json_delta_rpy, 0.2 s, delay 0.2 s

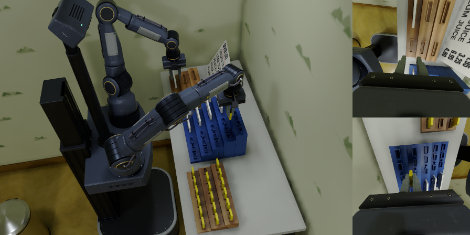R 543 -66 227, 0 0 -100, -100 -1 0, 7. L 344 269 183, 0 0 -100, 100 0 0, 28. Base. Camera 267 -1039 1370, 3 66 -75, 99 -13 -8

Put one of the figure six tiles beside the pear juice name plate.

{"right": {"position": {"x": 9.4, "y": 10.6, "z": -7.8}, "grip": 0.00}}
